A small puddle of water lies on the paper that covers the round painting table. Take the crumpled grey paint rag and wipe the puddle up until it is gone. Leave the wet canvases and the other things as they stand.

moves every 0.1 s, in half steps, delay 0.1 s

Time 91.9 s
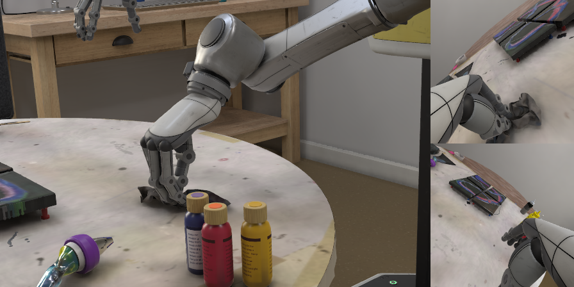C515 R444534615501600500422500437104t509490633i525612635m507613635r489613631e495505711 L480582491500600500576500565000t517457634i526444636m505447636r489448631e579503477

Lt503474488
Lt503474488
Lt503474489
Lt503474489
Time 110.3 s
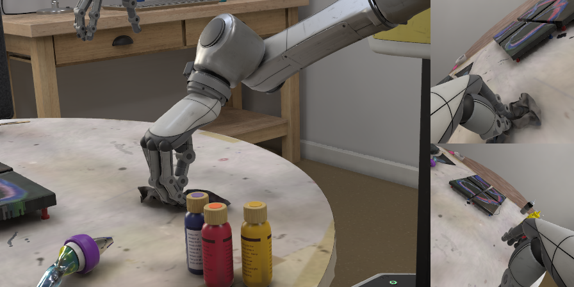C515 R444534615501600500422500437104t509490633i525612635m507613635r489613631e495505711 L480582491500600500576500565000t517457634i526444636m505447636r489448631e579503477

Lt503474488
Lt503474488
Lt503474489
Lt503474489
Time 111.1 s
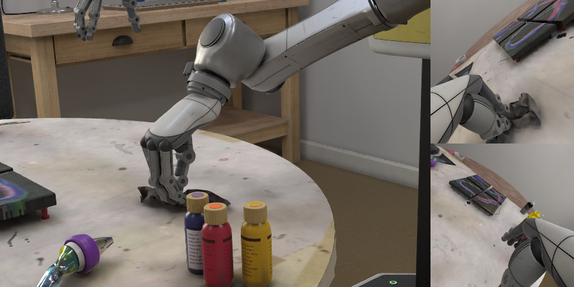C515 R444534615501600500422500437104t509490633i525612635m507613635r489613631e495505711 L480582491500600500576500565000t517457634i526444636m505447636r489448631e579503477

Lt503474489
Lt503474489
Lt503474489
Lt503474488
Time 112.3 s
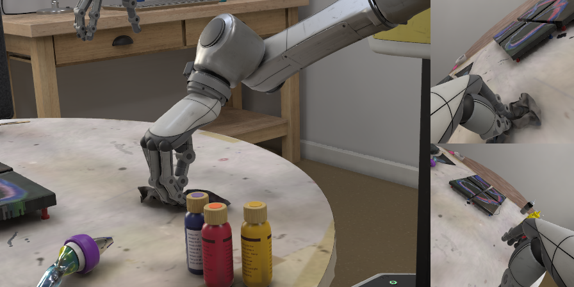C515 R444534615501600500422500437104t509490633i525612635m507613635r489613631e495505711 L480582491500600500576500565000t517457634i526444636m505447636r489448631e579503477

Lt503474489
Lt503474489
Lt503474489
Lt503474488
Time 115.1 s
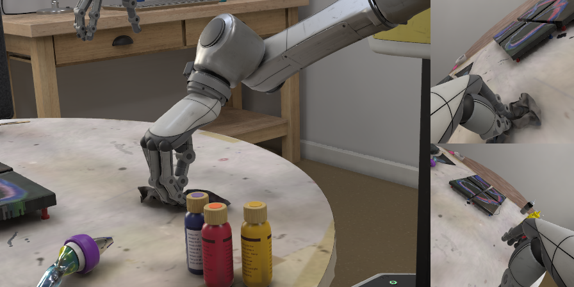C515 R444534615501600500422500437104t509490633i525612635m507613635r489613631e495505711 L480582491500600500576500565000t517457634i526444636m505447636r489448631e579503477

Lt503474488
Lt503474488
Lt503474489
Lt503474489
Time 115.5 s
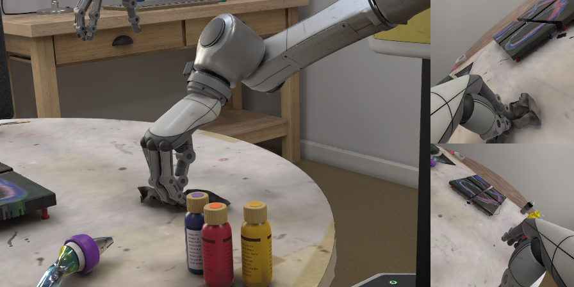C515 R444534615501600500422500437104t509490633i525612635m507613635r489613631e495505711 L480582491500600500576500565000t517457634i526444636m505447636r489448631e579503477

Lt503474489
Lt503474488
Lt503474488
Lt503474488
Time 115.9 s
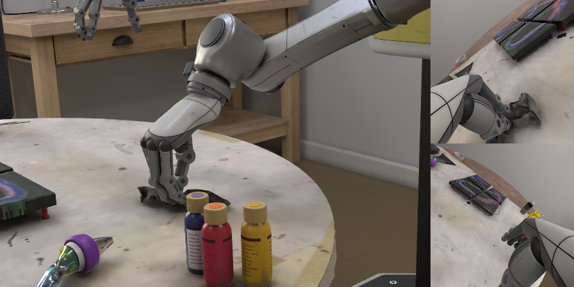C515 R444534615501600500422500437104t509490633i525612635m507613635r489613631e495505711 L480582491500600500576500565000t517457634i526444636m505447636r489448631e579503477

Lt503474489
Lt503474489
Lt503474489
Lt503474488
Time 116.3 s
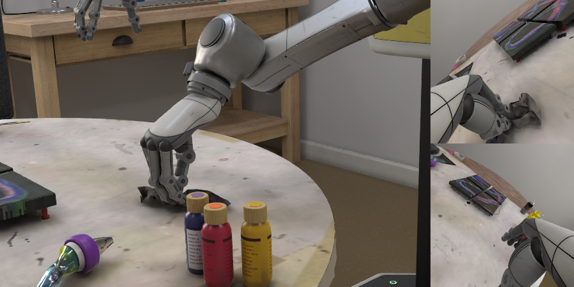C515 R444534615501600500422500437104t509490633i525612635m507613635r489613631e495505711 L480582491500600500576500565000t517457634i526444636m505447636r489448631e579503477

Lt503474488
Lt503474488
Lt503474489
Lt503474489
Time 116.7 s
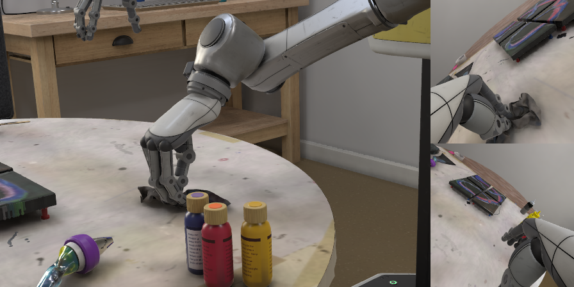C515 R444534615501600500422500437104t509490633i525612635m507613635r489613631e495505711 L480582491500600500576500565000t517457634i526444636m505447636r489448631e579503477

Lt503474489
Lt503474488
Lt503474488
Lt503474488
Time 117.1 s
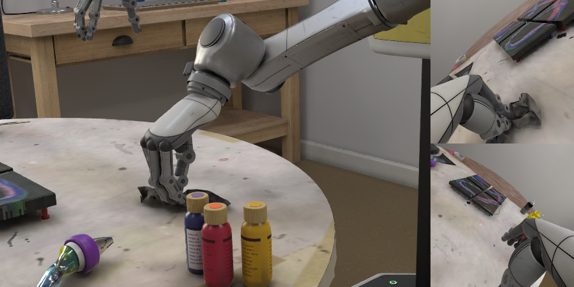C515 R444534615501600500422500437104t509490633i525612635m507613635r489613631e495505711 L480582491500600500576500565000t517457634i526444636m505447636r489448631e579503477

Lt503474489
Lt503474489
Lt503474489
Lt503474488
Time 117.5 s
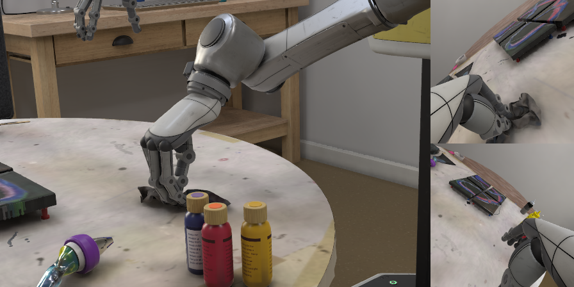C515 R444534615501600500422500437104t509490633i525612635m507613635r489613631e495505711 L480582491500600500576500565000t517457634i526444636m505447636r489448631e579503477

Lt503474488
Lt503474488
Lt503474489
Lt503474489
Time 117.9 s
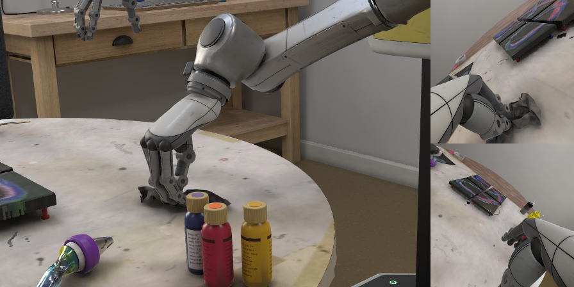C515 R444534615501600500422500437104t509490633i525612635m507613635r489613631e495505711 L480582491500600500576500565000t517457634i526444636m505447636r489448631e579503477

Lt503474489
Lt503474488
Lt503474488
Lt503474488
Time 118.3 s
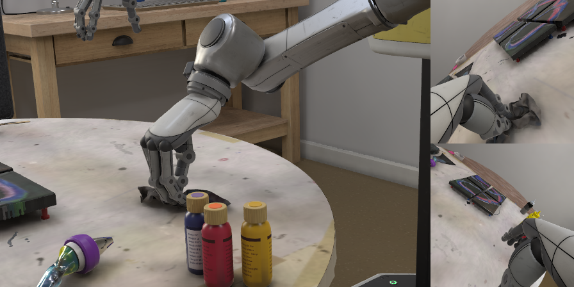C515 R444534615501600500422500437104t509490633i525612635m507613635r489613631e495505711 L480582491500600500576500565000t517457634i526444636m505447636r489448631e579503477

Lt503474489
Lt503474489
Lt503474489
Lt503474488
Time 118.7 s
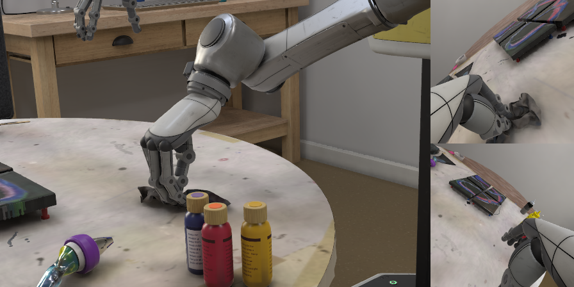C515 R444534615501600500422500437104t509490633i525612635m507613635r489613631e495505711 L480582491500600500576500565000t517457634i526444636m505447636r489448631e579503477

Lt503474488
Lt503474488
Lt503474489
Lt503474489
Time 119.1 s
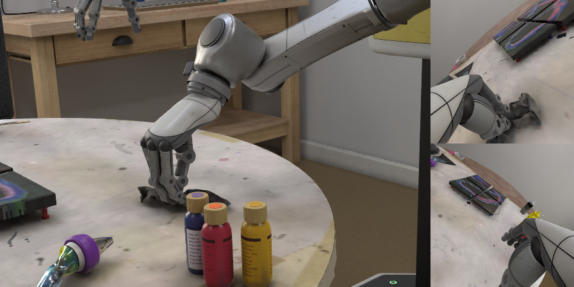C515 R444534615501600500422500437104t509490633i525612635m507613635r489613631e495505711 L480582491500600500576500565000t517457634i526444636m505447636r489448631e579503477

Lt503474489
Lt503474488
Lt503474488
Lt503474488
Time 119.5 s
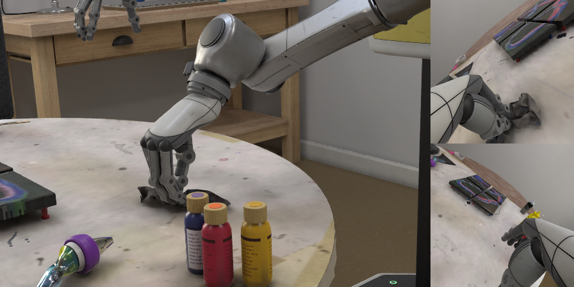C515 R444534615501600500422500437104t509490633i525612635m507613635r489613631e495505711 L480582491500600500576500565000t517457634i526444636m505447636r489448631e579503477

Lt503474489
Lt503474489
Lt503474489
Lt503474488
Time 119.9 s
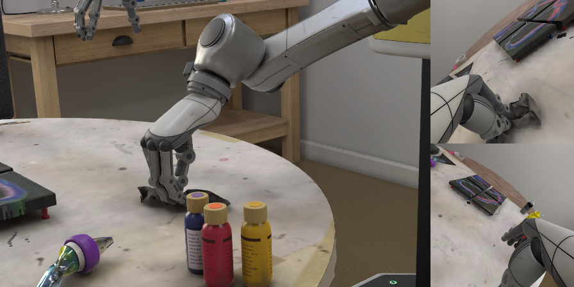C515 R444534615501600500422500437104t509490633i525612635m507613635r489613631e495505711 L480582491500600500576500565000t517457634i526444636m505447636r489448631e579503477

Lt503474488
Lt503474488
Lt503474489
Lt503474489
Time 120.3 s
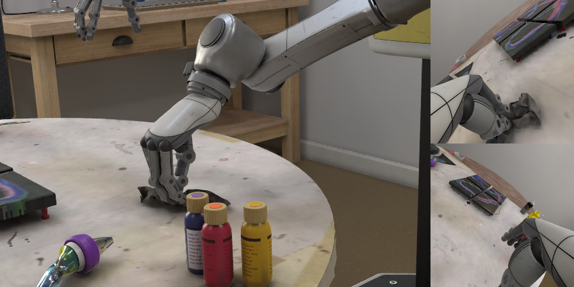C515 R444534615501600500422500437104t509490633i525612635m507613635r489613631e495505711 L480582491500600500576500565000t517457634i526444636m505447636r489448631e579503477

Lt503474489
Lt503474488
Lt503474488
Lt503474488
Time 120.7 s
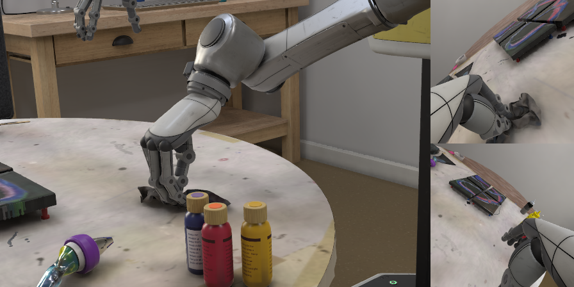C515 R444534615501600500422500437104t509490633i525612635m507613635r489613631e495505711 L480582491500600500576500565000t517457634i526444636m505447636r489448631e579503477

Lt503474489
Lt503474489
Lt503474489
Lt503474488
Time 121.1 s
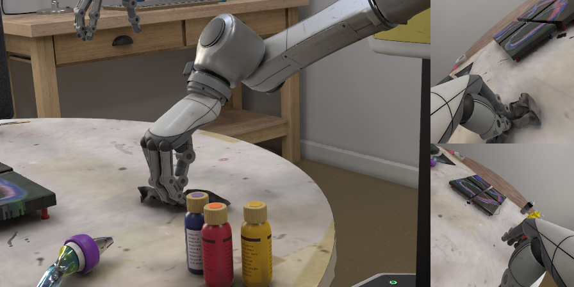C515 R444534615501600500422500437104t509490633i525612635m507613635r489613631e495505711 L480582491500600500576500565000t517457634i526444636m505447636r489448631e579503477

Lt503474488
Lt503474488
Lt503474489
Lt503474489
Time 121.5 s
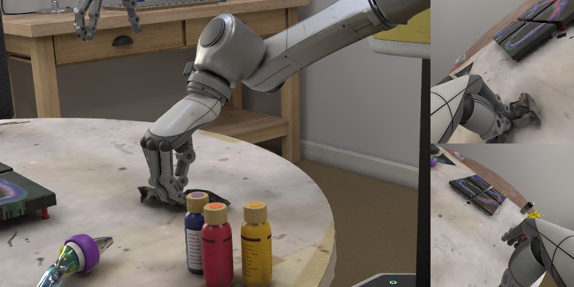C515 R444534615501600500422500437104t509490633i525612635m507613635r489613631e495505711 L480582491500600500576500565000t517457634i526444636m505447636r489448631e579503477

Lt503474489
Lt503474488
Lt503474488
Lt503474488
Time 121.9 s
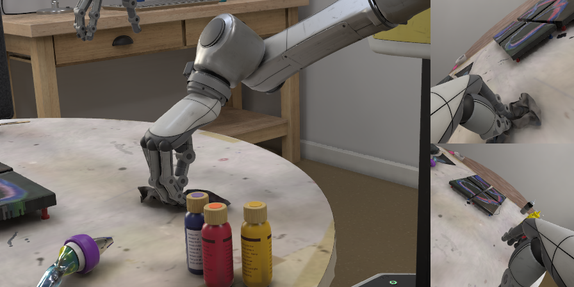C515 R444534615501600500422500437104t509490633i525612635m507613635r489613631e495505711 L480582491500600500576500565000t517457634i526444636m505447636r489448631e579503477

Lt503474489
Lt503474489
Lt503474489
Lt503474488
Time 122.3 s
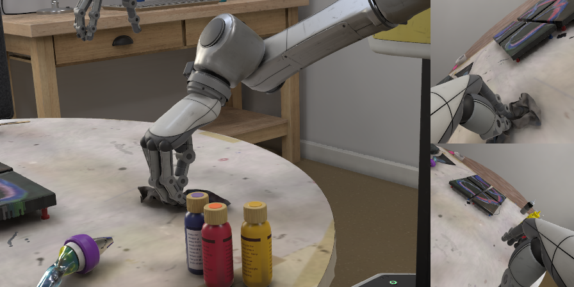C515 R444534615501600500422500437104t509490633i525612635m507613635r489613631e495505711 L480582491500600500576500565000t517457634i526444636m505447636r489448631e579503477

Lt503474488
Lt503474488
Lt503474489
Lt503474489
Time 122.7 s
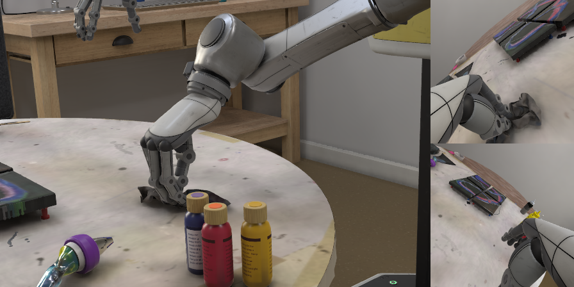C515 R444534615501600500422500437104t509490633i525612635m507613635r489613631e495505711 L480582491500600500576500565000t517457634i526444636m505447636r489448631e579503477

Lt503474489
Lt503474488
Lt503474488
Lt503474488
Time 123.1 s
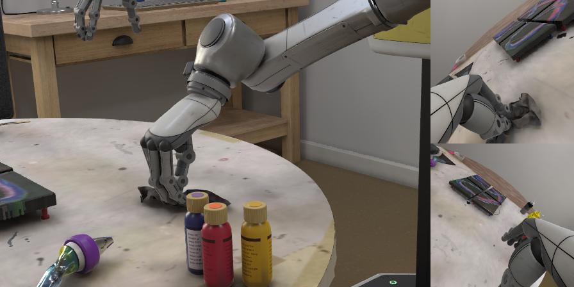C515 R444534615501600500422500437104t509490633i525612635m507613635r489613631e495505711 L480582491500600500576500565000t517457634i526444636m505447636r489448631e579503477

Lt503474489
Lt503474489
Lt503474489
Lt503474488
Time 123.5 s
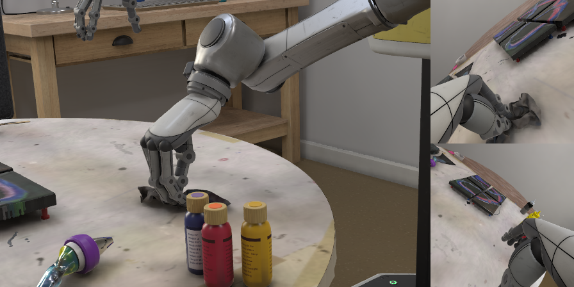C515 R444534615501600500422500437104t509490633i525612635m507613635r489613631e495505711 L480582491500600500576500565000t517457634i526444636m505447636r489448631e579503477

Lt503474488
Lt503474488
Lt503474489
Lt503474489
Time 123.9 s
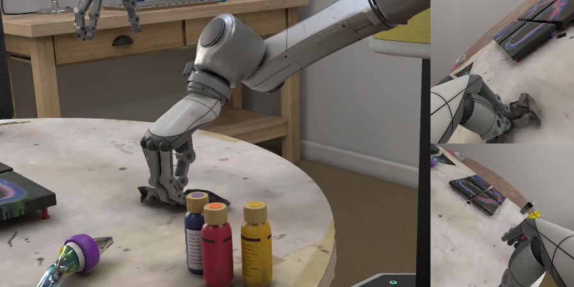C515 R444534615501600500422500437104t509490633i525612635m507613635r489613631e495505711 L480582491500600500576500565000t517457634i526444636m505447636r489448631e579503477

L504490501500502500500t503474489
L502478505500504500500t503474488
L500466513500508500500t503474488
L495462524500510500500t503474488
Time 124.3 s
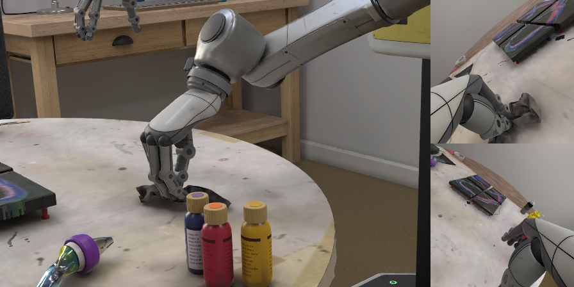C515 R444534615501600500422500437104t509490633i525612635m507613635r489613631e495505711 L480579491500600500577500564000t517457634i526444636m505447636r489448631e580502477

L489462534500510500500t503474489
L483464545500510500500t503474489
L480466554500512500500t503474489e475476522
L477470562500514500500t503474488
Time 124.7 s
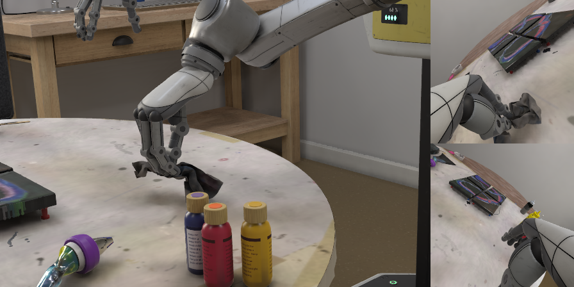C515 R444534615501600500422500437104t509490633i525612635m507613635r489613631e495505711 L477572499500600500581500558000t517457634i526444636m505447636r489448631e578498479

L475478566500516500500t503474488
L475484567502516501500t503474488
L475490572502516501500t503474489
L476490576500516500500t503474489e462496539
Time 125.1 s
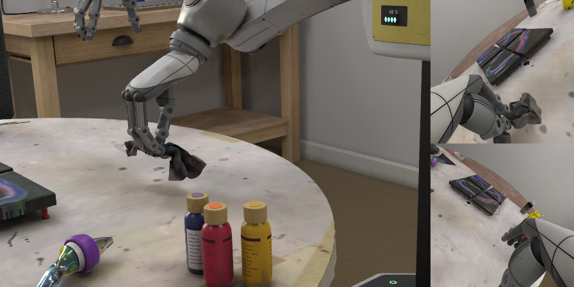C515 R444534615501600500422500437104t509490633i525612635m507613635r489613631e495506711 L471568513500600501587499548000t517457634i526444636m505447636r489448631e572495484

L473494578499516502500t503474489e461500541
L473500573499516502500t503474488e463504542
L471508572502518501500t503474488
L471512572500518500500t503474488
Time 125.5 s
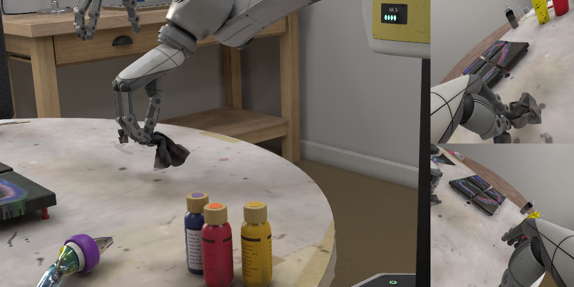C515 R444534615501600500422500437104t509490633i525612635m507613635r489613631e495505711 L465568528500600500593500538000t517457634i526444636m505447636r489448631e565495492

L471514572501516503500t503474489
L474520569501514503500t503474489
L477526562500514500500t503474489e467524549
L478528554500514500500t503474489e469522548
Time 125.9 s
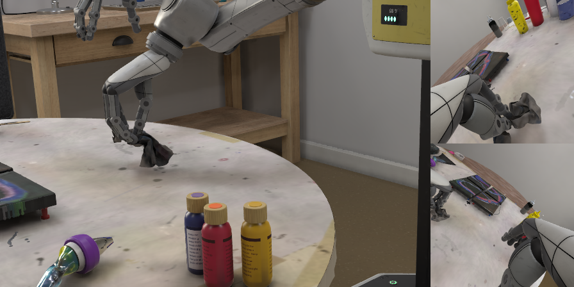C515 R444534615501600500422500437104t509490633i525612635m507613635r489613631e495505711 L459572543500600501596499527000t517457634i526444636m505447636r489448631e558499501

L481530546499512502500t503473488
L485532539501510503500t503473488
L491530531501510503500t503474488
L495530524501508503500t503474488
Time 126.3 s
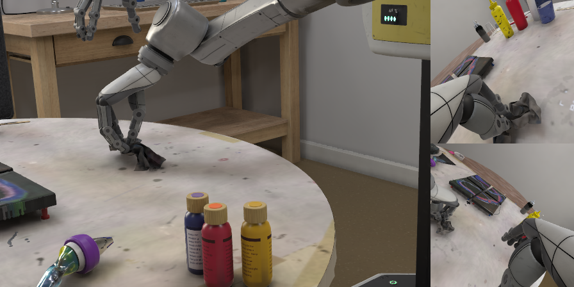C515 R444534615501600500422500437104t509490633i525612635m507613635r489613631e495505711 L454579552501600500598499519000t517457634i526444636m505447636r489448631e553504510

L496522518499506502500t503474488
L494510517t503474489
L490500515t503474489
L489498517t503474489
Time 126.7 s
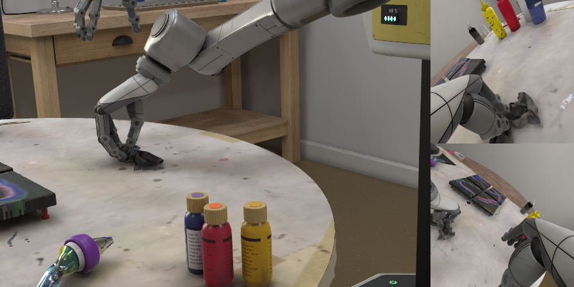C515 R444534615501600500422500437104t509490633i525612635m507613635r489613631e495505711 L453583556500600500599500515000t517457634i526444636m505447636r489448631e551508513

L491496518t503473489
L492496516t503473489
L491496518t503474488
L489496517t503474488e489500530
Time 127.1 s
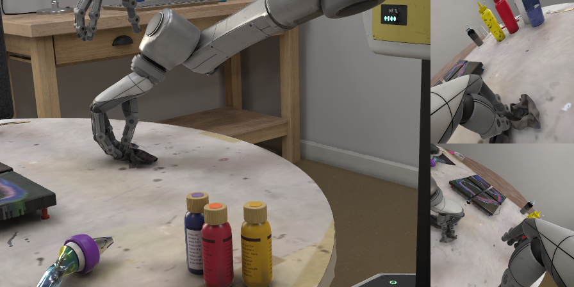C515 R444534615501600500422500437104t509490633i525612635m507613635r489613631e495505711 L450583560500600500599500515000t517457635i526444636m505447636r489448631e550509517

L489496517500500500500t503474488
L491496518t503474488
L491498518t503474488
L491498518t503474488
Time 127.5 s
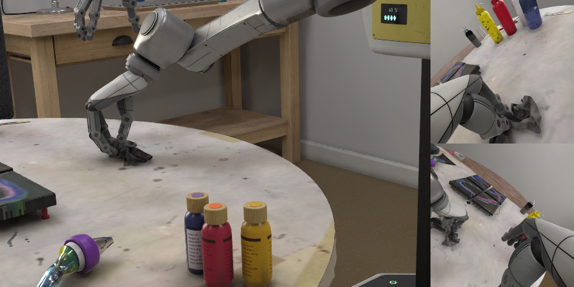C515 R444534615501600500422500437104t509490633i525612635m507613635r489613631e495505711 L447583564501600500599499515000t517457634i526444636m505447636r489448631e548509523

L491498518t503474488
L491496518t503474488
L491496518t503474489
L493498519t503474489
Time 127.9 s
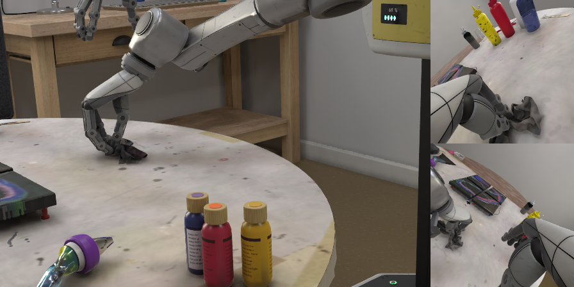C515 R444534615501600500422500437104t509490633i525612635m507613635r489613631e495505711 L445583567501600500599499515000t517457634i526444636m505447636r489448631e546510528

L495498519t503474489
L495498519t503474488
L495498519t503474488
L497498520t503474488
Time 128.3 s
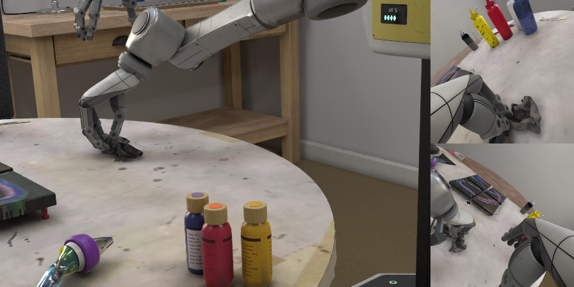C515 R444534615501600500422500437104t509490633i525612635m507613635r489613631e495505711 L443583571501600500599499515000t517457634i526444636m505447636r489448631e545511533

L500498522t503474489
L501498520t503474489
L504498518t503474489
L508498520t503474488
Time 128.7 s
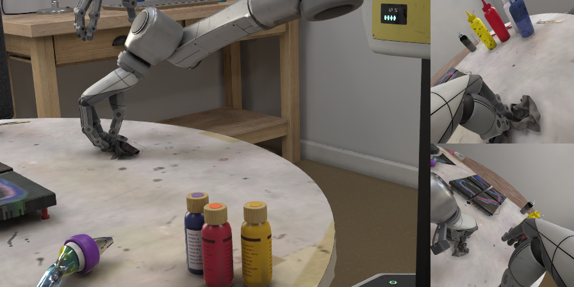C515 R444534615501600500422500437104t509490633i525612635m507613635r489613631e495505711 L442583576501600500599499515000t517457634i526444636m505447636r489448631e544512537

L510498519t503474488e500496513
L513498518t503474488
L515496516t503474489
L517496517t503474489
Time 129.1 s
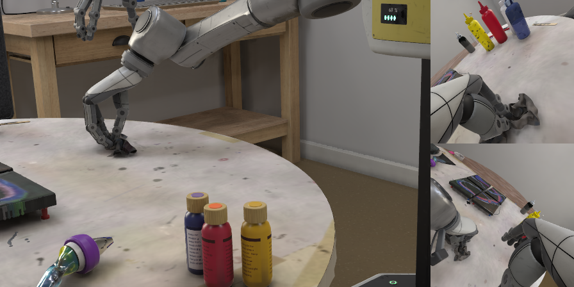C515 R444534615501600500422500437104t509490633i525612635m507613635r489613631e495505711 L444583579500600500599500515000t517457634i526444636m505447636r489448631e544511538

L519496513t503474489
L521496512t503473489
L522498510t503473489
L522498510t503474488
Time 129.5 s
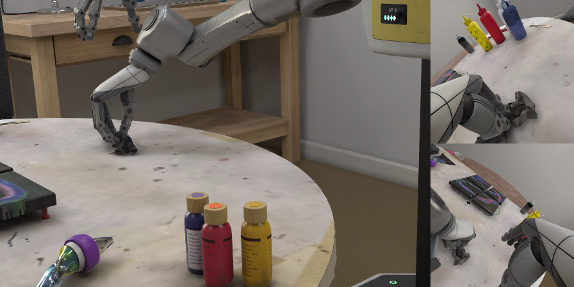C515 R444534615501600500422500437104t509490633i525612635m507613635r489613631e495505711 L447583582500600500599500515000t517457634i526444636m505447636r489448631e544510537

L522498508t503474488
L524500505t503474488
L525500503t503474488
L525500501t503474488
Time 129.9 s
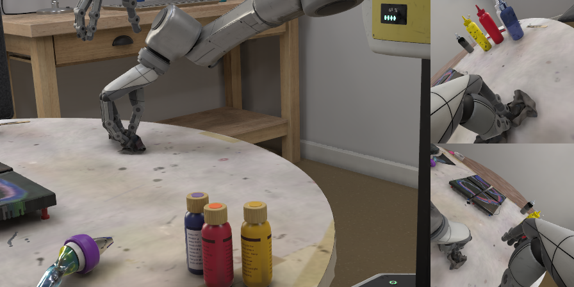C515 R444534615501600500422500437104t509490633i525612635m507613635r489613631e495505711 L451583584500600500599500515000t517457634i526444636m505447636r489448631e545509534

L520500499t503474488
L511500498t503474488
Lt503474489
L504500501t503474489
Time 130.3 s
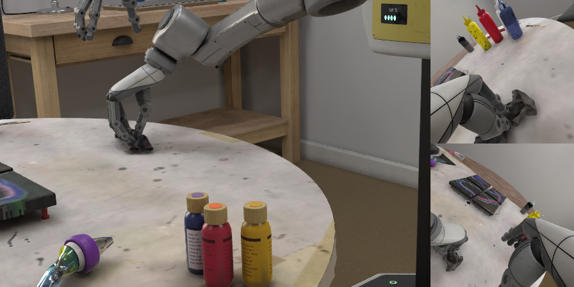C515 R444534615501600500422500437104t509490633i525612635m507613635r489613631e495505711 L454583584500600500599500515000t517457634i526444636m505447636r489448631e545509531

Lt503474489
L509500499t503474489e499496502
L515500493t503474488
L518500487t503474488
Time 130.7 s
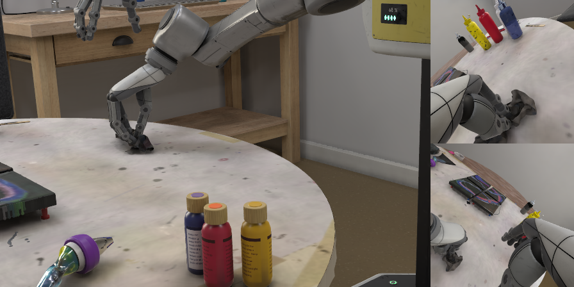C515 R444534615501600500422500437104t509490633i525612635m507613635r489613631e495505711 L455583584500600500599500515000t517457634i526444636m505447636r489448631e545509531

L514500480t503474488
L508498478t503474489
L504498478t503474489
L499498480t503474489
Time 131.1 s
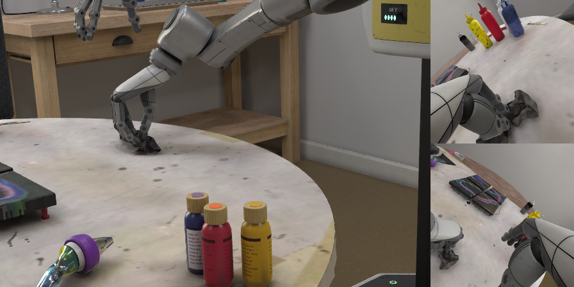C515 R444534615501600500422500437104t509490633i525612635m507613635r489613631e495505711 L457583580500600500599500515000t517457634i526444636m505447636r489448631e546508527

L496498482t503473489
L494498481t503473489
L490498481t503474488
L487498482t503474488
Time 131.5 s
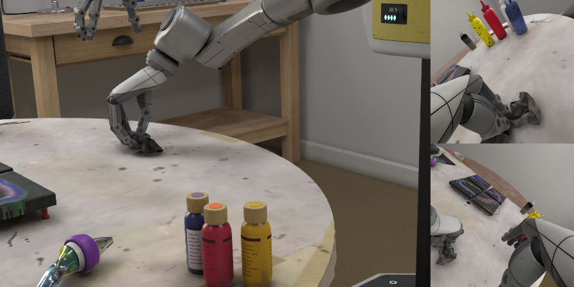C515 R444534615501600500422500437104t509490633i525612635m507613635r489613631e495505711 L455583576500600500599500515000t517457635i526444636m505447636r489448631e547508525

L486498486t503474488
L485498488t503474488
L485498488t503474488
L485498488t503474488
